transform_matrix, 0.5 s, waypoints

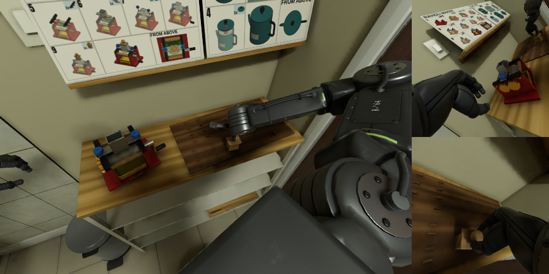R 396 -407 87, 0 0 -100, 59 -81 0, 11, tips 13 22 104, 13 54 105, 6 37 57, -8 34 52, -17 33 46. L 568 183 199, 23 -39 -89, -45 77 -45, 20, tips 12 -23 104, 18 -56 105, 3 -55 105, -10 -56 102, -23 -58 92. Base. Head -38 50. Camera 114 -48 605, 51 -40 -76, -62 -79 0
right matrix: 0.805 0.593 -0.002 0.396 0.593 -0.805 0.000 -0.407 -0.002 -0.002 -1.000 0.087; gripper: 0.011; thumb: 0.013 0.022 0.104; index: 0.013 0.054 0.105; middle: 0.006 0.037 0.057; ring: -0.008 0.034 0.052; little: -0.017 0.033 0.046
left matrix: -0.861 -0.452 0.234 0.568 -0.509 0.767 -0.390 0.183 -0.003 -0.454 -0.891 0.199; gripper: 0.020; thumb: 0.012 -0.023 0.104; index: 0.018 -0.056 0.105; middle: 0.003 -0.055 0.105; ring: -0.010 -0.056 0.102; little: -0.023 -0.058 0.092
base: 0.000 0.000 0.000
head: -0.664 0.868

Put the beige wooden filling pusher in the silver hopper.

right matrix: 0.766 0.642 -0.001 0.429 0.642 -0.766 -0.003 -0.349 -0.003 0.001 -1.000 0.141; gripper: 0.000; thumb: 0.014 0.036 0.101; index: 0.015 0.040 0.100; middle: 0.006 0.037 0.054; ring: -0.008 0.034 0.049; little: -0.017 0.034 0.044
left ring: -0.010 -0.057 0.102; little: -0.023 -0.059 0.092
head: -0.662 0.867
